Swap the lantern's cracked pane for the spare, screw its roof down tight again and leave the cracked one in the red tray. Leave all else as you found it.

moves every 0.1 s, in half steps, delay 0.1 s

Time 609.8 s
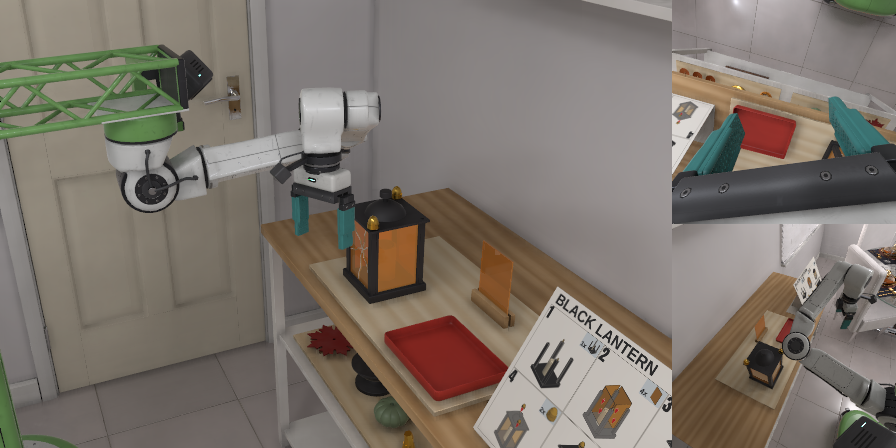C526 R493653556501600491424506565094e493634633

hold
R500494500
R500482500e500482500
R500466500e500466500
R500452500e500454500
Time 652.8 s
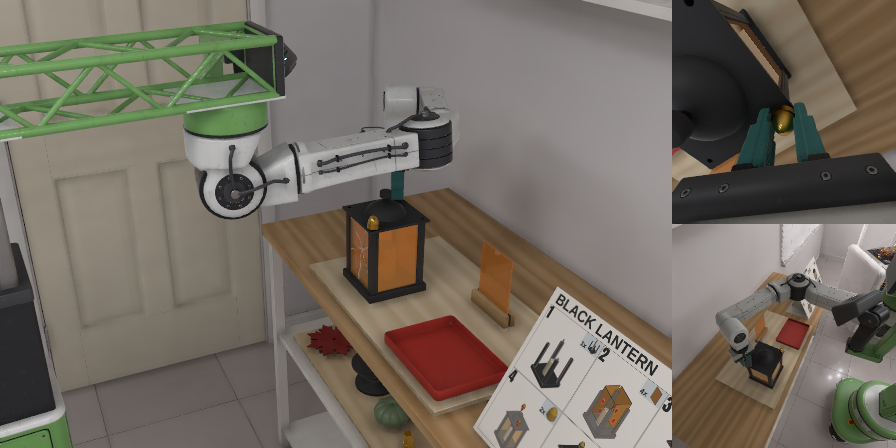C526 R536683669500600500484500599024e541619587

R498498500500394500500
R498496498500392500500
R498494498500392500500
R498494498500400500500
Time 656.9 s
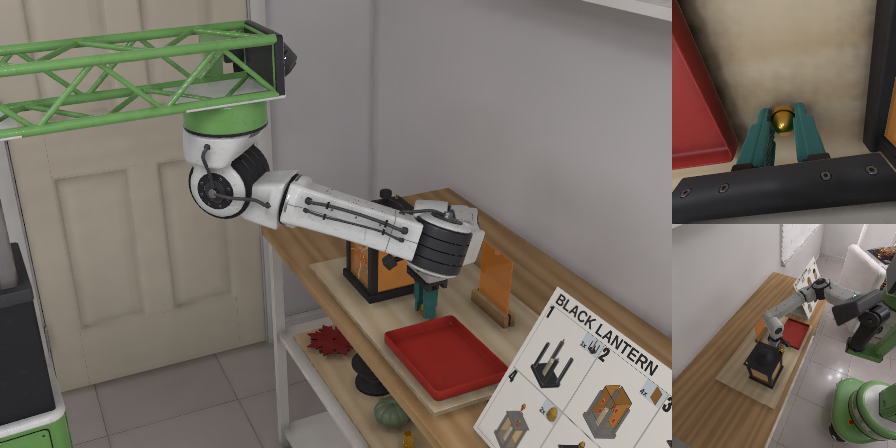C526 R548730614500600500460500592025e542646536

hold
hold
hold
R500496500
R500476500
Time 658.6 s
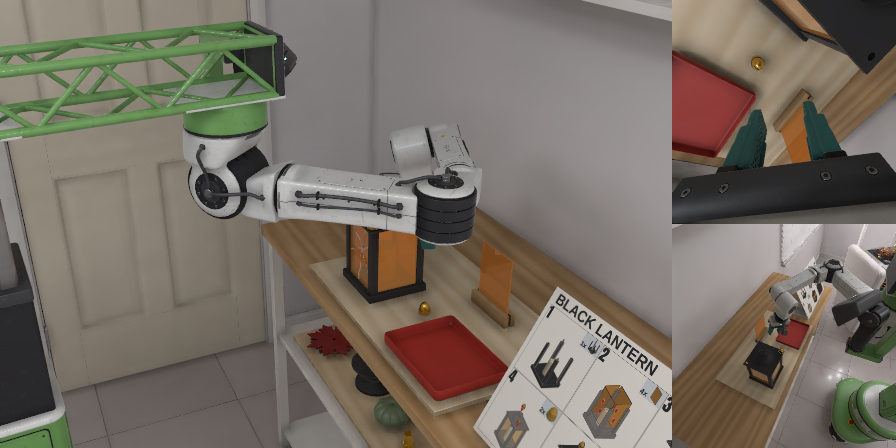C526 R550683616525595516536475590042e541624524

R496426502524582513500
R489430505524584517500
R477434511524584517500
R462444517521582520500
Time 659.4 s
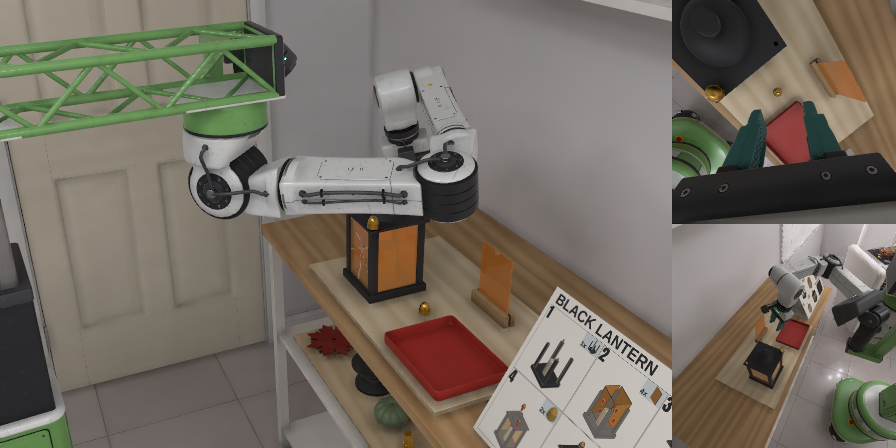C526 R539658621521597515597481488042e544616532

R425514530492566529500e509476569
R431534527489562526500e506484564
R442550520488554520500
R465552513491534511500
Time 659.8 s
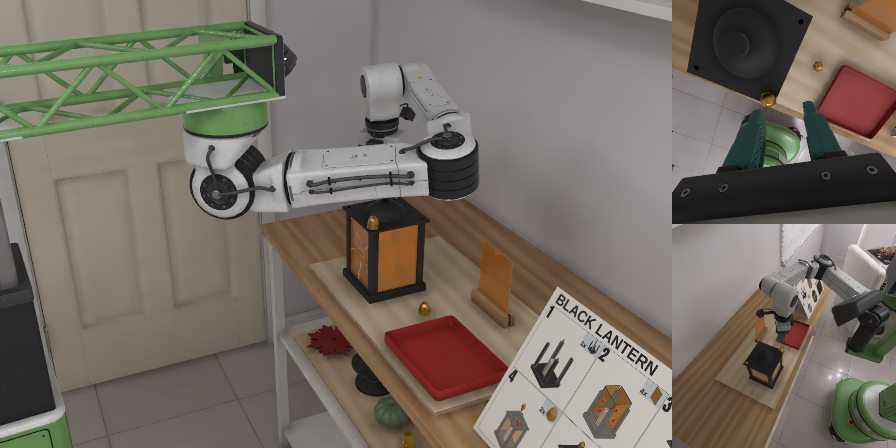C526 R524661627505600504582498443042e546614546

R487542506497514504500
R498522500
R500508498
R500500500500500500500
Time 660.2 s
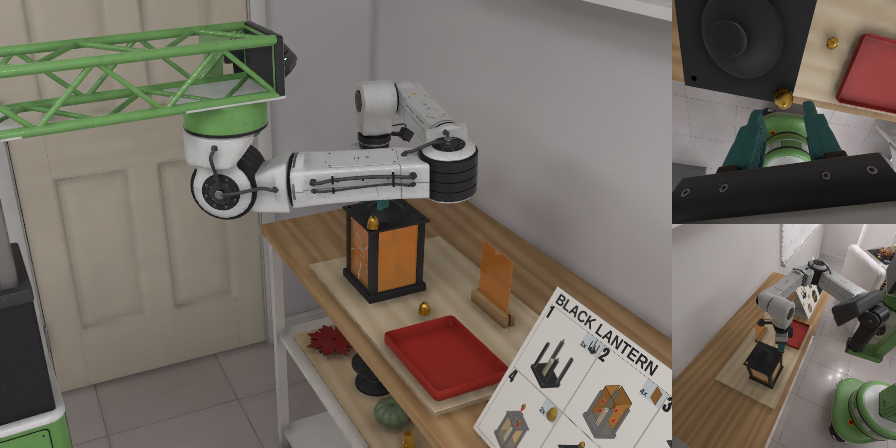C526 R519670628500600500572500431042e547618551

hold
R500502500500500500494
R500518500
R500538500
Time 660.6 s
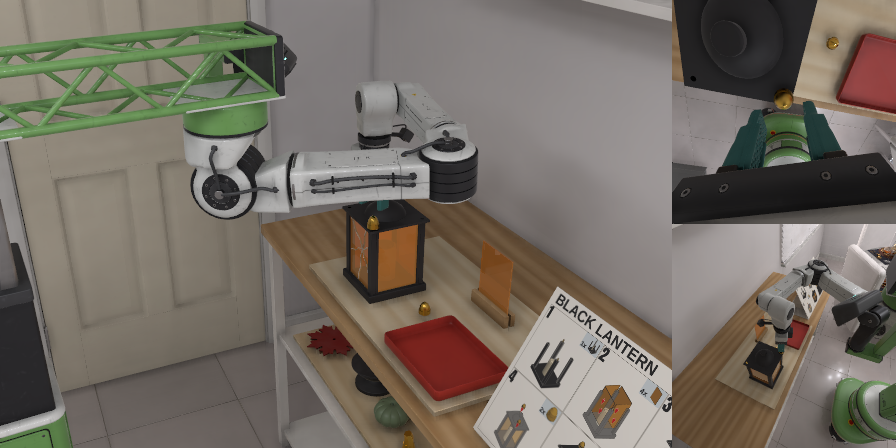C526 R519670628500600500572500431042e547619551

R500548500500500500504
R500546500
R498540500
R498532500
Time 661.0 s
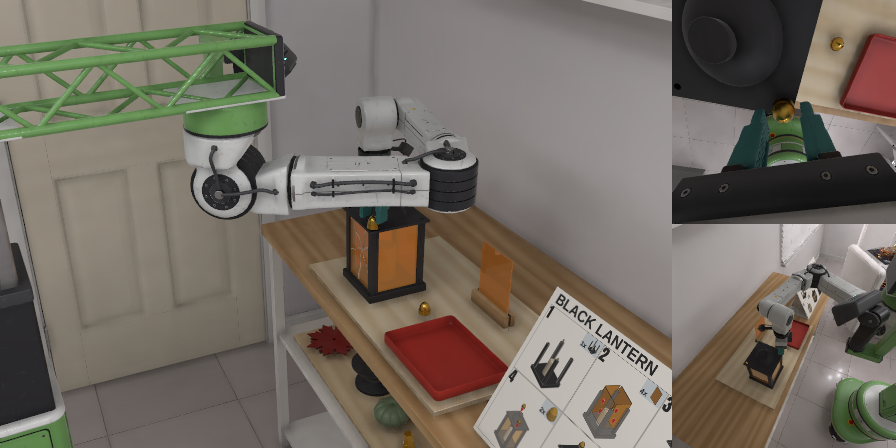C526 R520680629500600500572500431036e547624551

R500518500
hold
hold
hold
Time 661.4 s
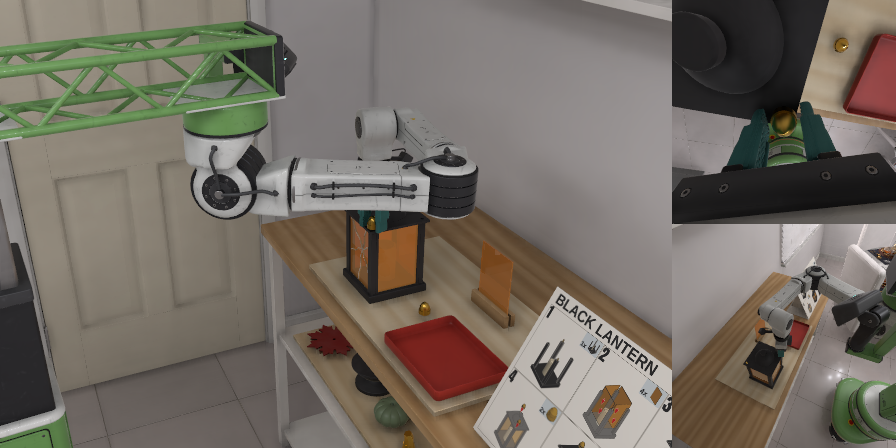C526 R519683629500600500572500431036e547626551

R498498500500500500464
hold
hold
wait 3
R500500500
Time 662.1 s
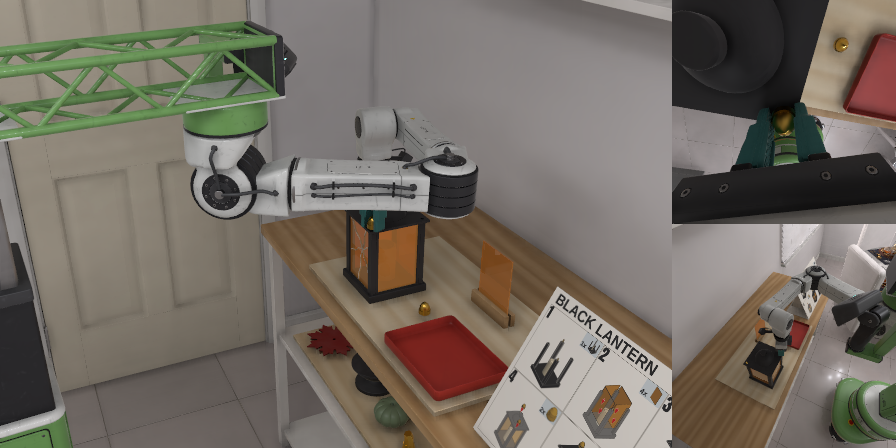C526 R519683629500600500572500431024e547625551

hold
R500500500500478500500
R500500500500436500500
R500500500500406500500
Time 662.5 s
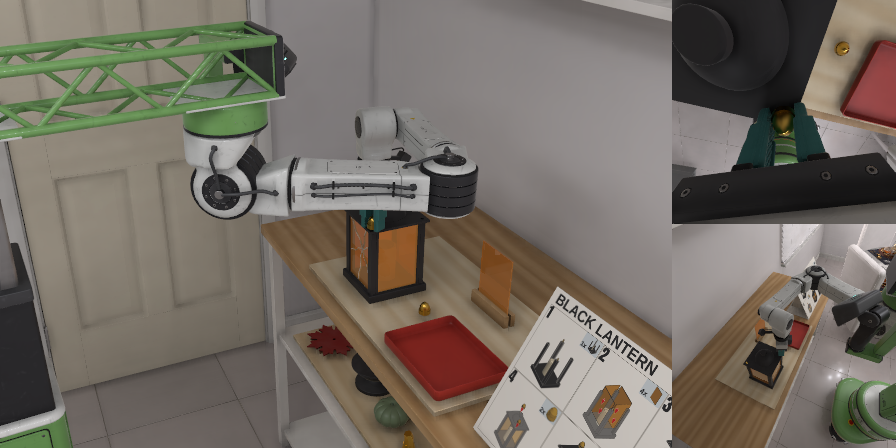C526 R519683629500600500580500440024e547625551

R500500500500398500500
R500500500500396500500e500502500
R500500500500396500500
R500500500500396500500
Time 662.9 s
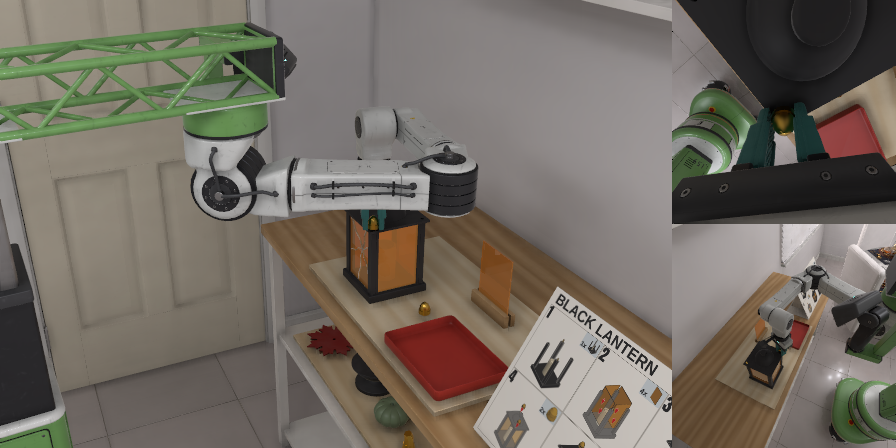C526 R519683629500600500599500511024e547625551

R500500500500396500500
R500500500500396500500
R500500500500396500500
R500500500500396500500
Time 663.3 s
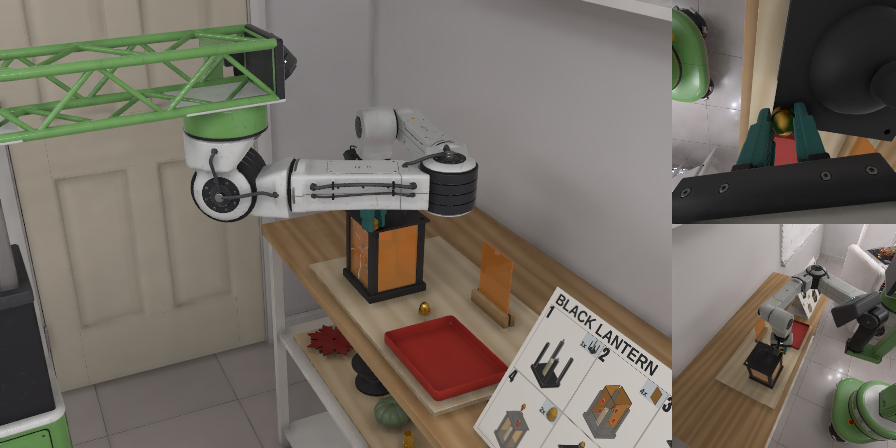C526 R519683629500600500564500577024e547624551

R500500500500396500500
R498500500500396500500
R498500500500396500500
R498500500500396500500
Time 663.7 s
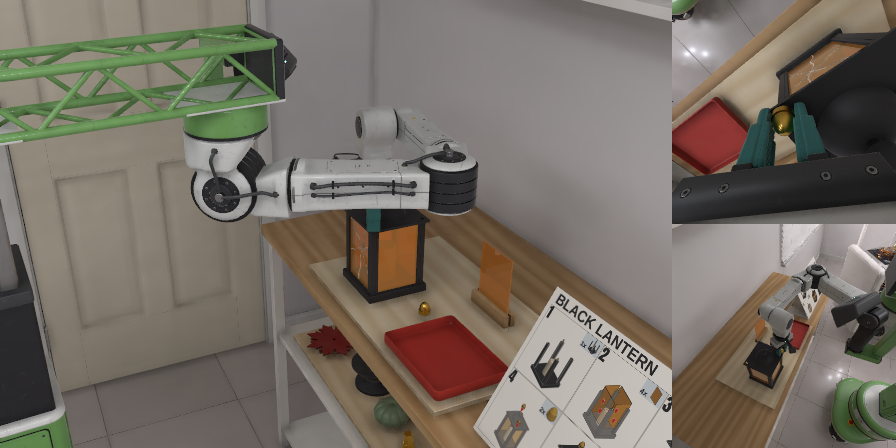C526 R519683629500600500483500599024e547624551

R500500498500396500500
R500500498500396500500
R500500498500396500500
R498500500500396500500
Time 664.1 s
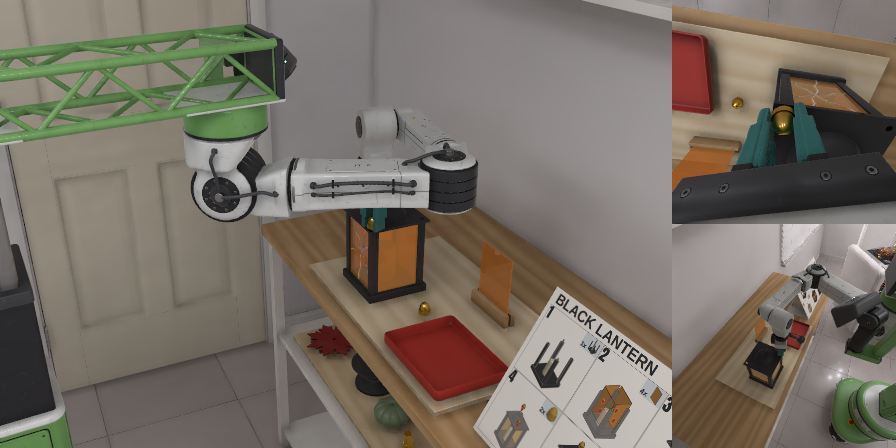C526 R519683629500600500425500566024e547623551

R498500500500396500500
R498500500500418500500e502504502
R500500498500460500500
hold
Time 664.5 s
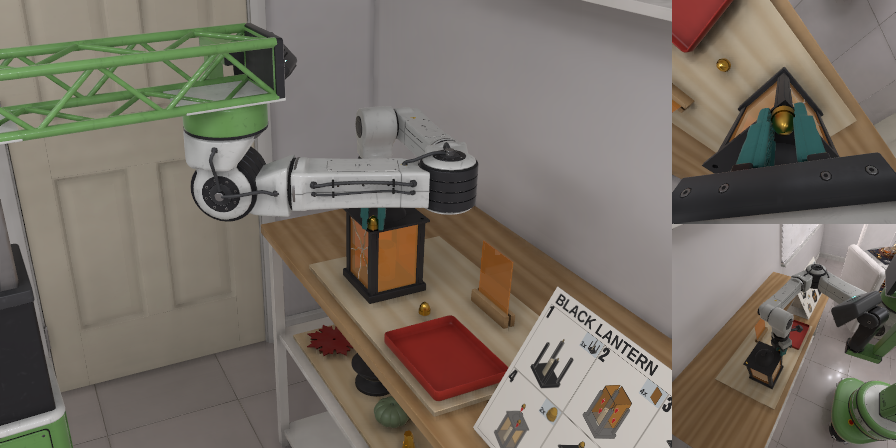C526 R519683629500600500400500507024e547623551

hold
R500500498500500500514
R500500500500500500509
hold
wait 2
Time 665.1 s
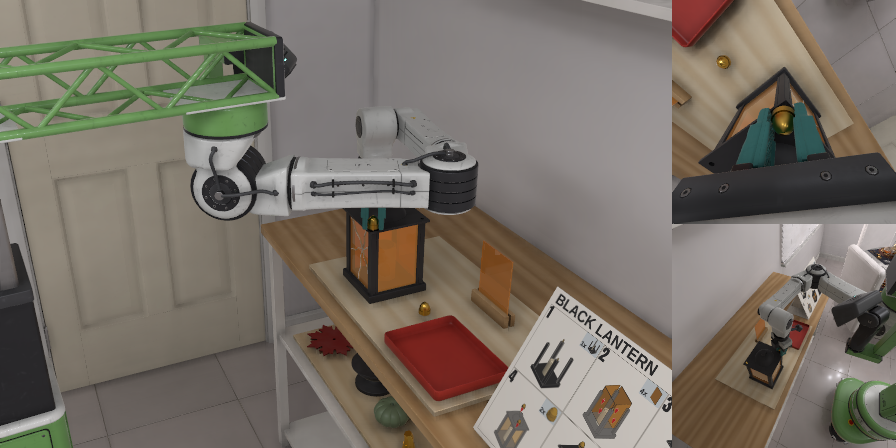C526 R519683629500600500400500506025e547624551

hold
R498498500500508500500
R498498498500544500500
R500498498500582498500
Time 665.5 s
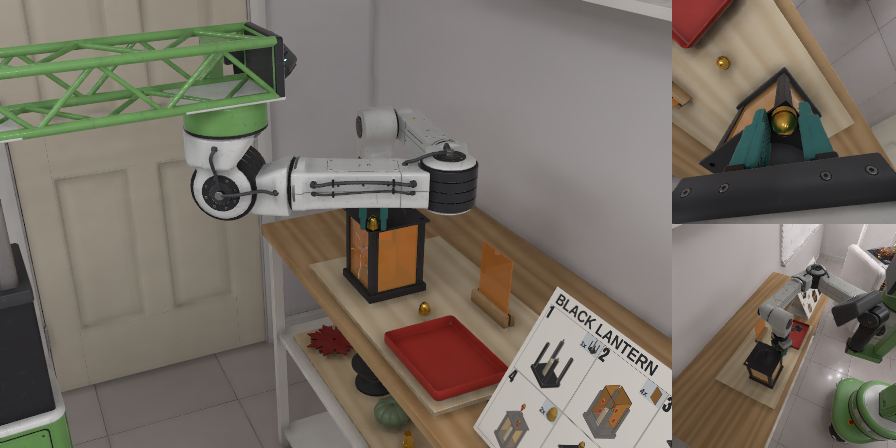C526 R519683629500600500400500509033e547624551

R500500500500602500500e500504502
R500500502500606500500
R500500500500606500500
R500498498500606500500
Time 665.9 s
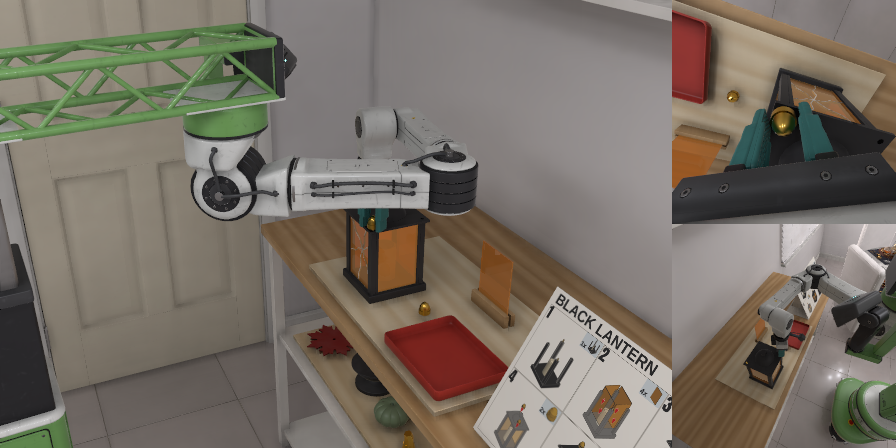C526 R519683629500600500435500576033e547623551

R500498498500606500500
R500500500500606500500
R500500500500606500500
R500500500500606500500
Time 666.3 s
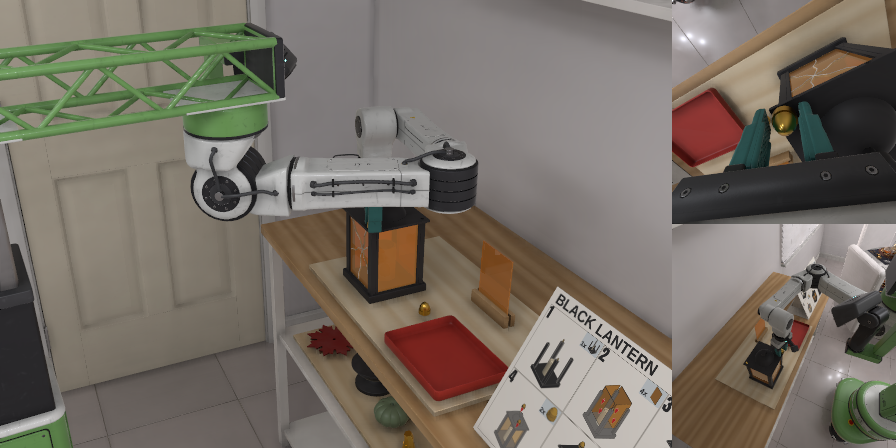C526 R519683628500600500508500600033e547623551

R500498500500606500500
R500498500500606500500
R500498500500608500500
R500500500500608500500
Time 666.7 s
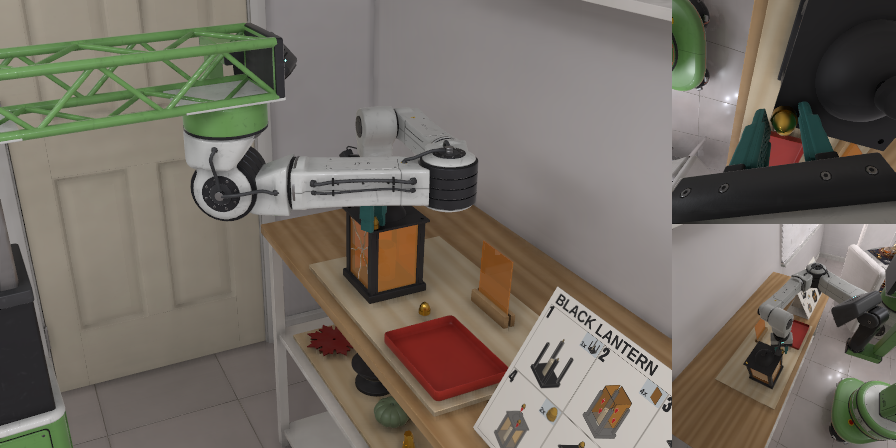C526 R519683628500600500576501565033e547622551

R500500500500606498500
R500500500500606498500
R498500500500606500500
R498500500500606500500
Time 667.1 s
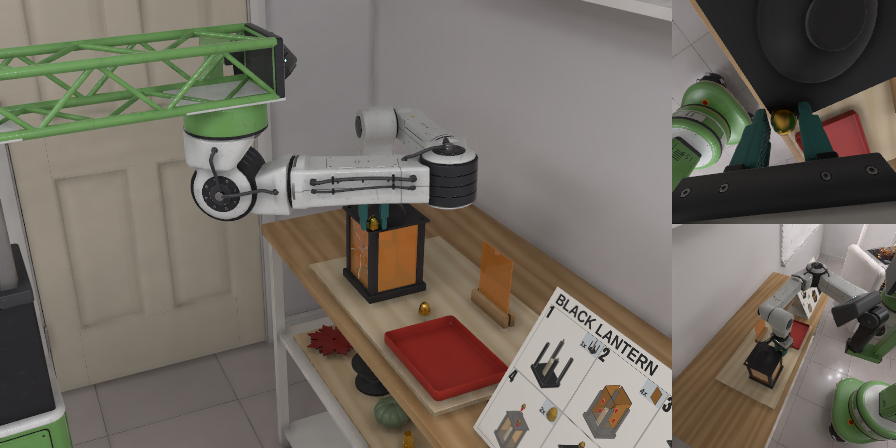C526 R519683629500600500600500502033e547621551

R500500500500606500500
R500498500500606500500
R500498498500606500500
R500500500500606500500
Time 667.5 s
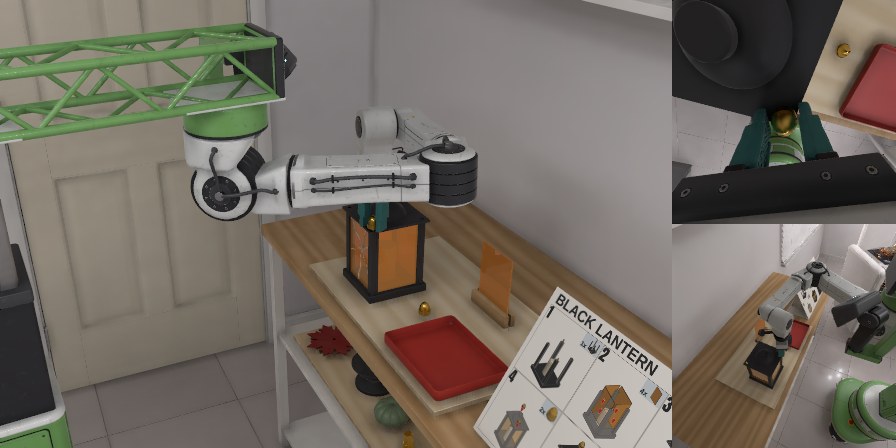C526 R519683629500600500572500430033e547620551

R500500500500606500500
R500498500500606500500
R498498500500606500500
R498500500500606500500
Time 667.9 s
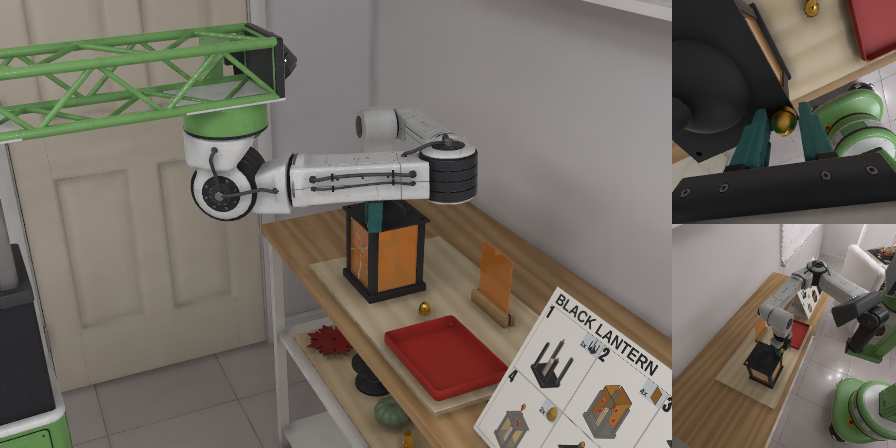C526 R519683629500600500502500400033e547619551

R500500500500606500500
R500500500500600500500
R500500500500564500500
hold
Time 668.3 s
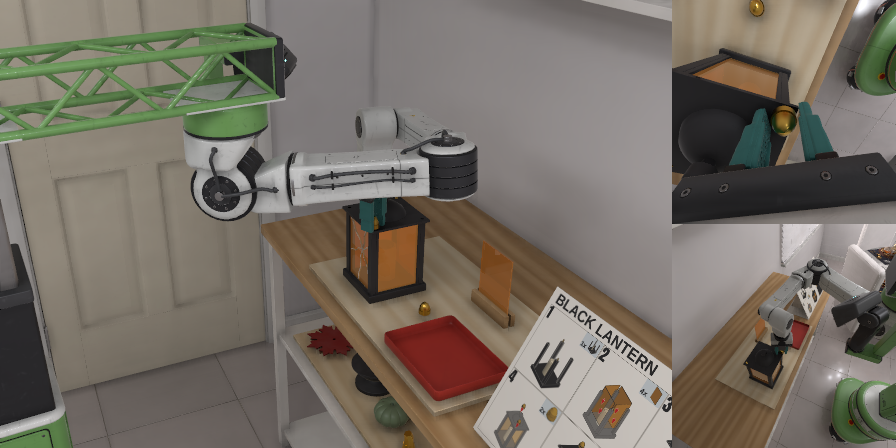C526 R519683629500600500432500427033e546617551

hold
hold
R500498498500500500467
hold
hold
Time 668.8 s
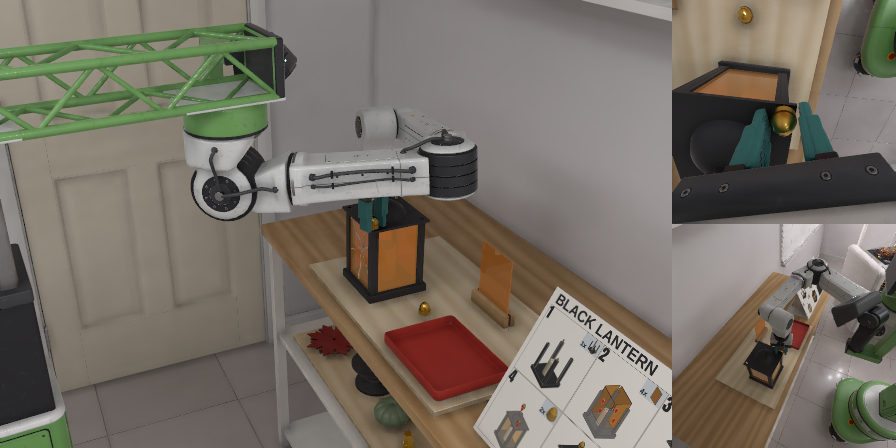C526 R519683629500600500425500434033e546617551

hold
hold
hold
R498500500500476500500
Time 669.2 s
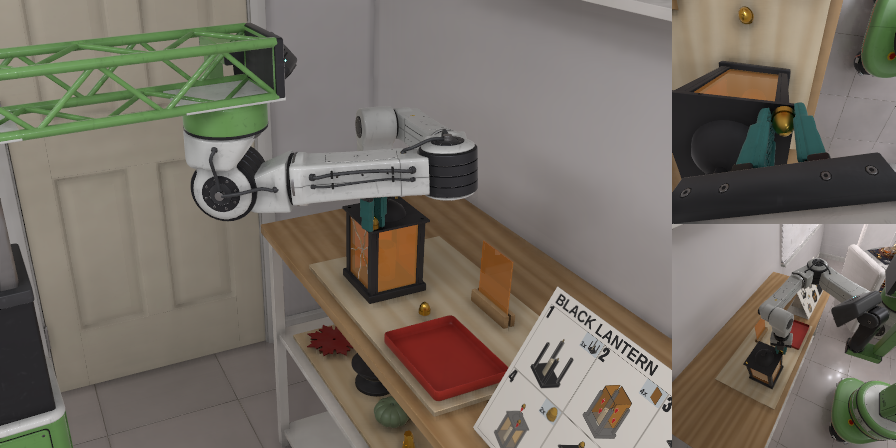C526 R519683629500600500425500434024e546617551

R498500500500434500500
R498500500500404500500
R498500500500394500500
R498500500500394500500
